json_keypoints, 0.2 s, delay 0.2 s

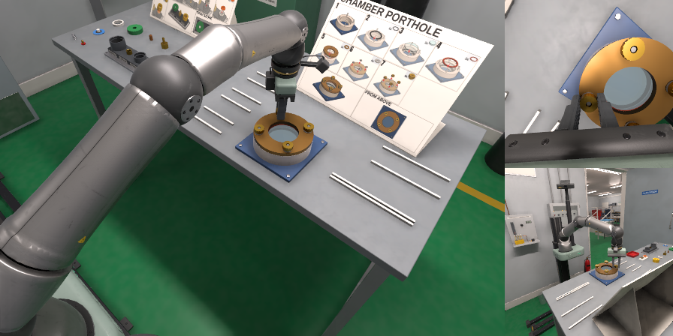R 739 47 71, 0 0 -100, -75 -66 0, 25. Base. Camera 174 -328 621, 50 41 -76, 66 -75 2
{"arm": {"points": [739.0, 46.8, 191.1, 756.0, 61.5, 71.2, 722.7, 31.9, 71.1]}, "base": [0.0, 0.0, 0.000]}

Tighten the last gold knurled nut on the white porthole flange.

{"arm": {"points": [739.1, 46.9, 191.2, 755.3, 44.6, 71.2, 723.3, 49.0, 71.2]}}
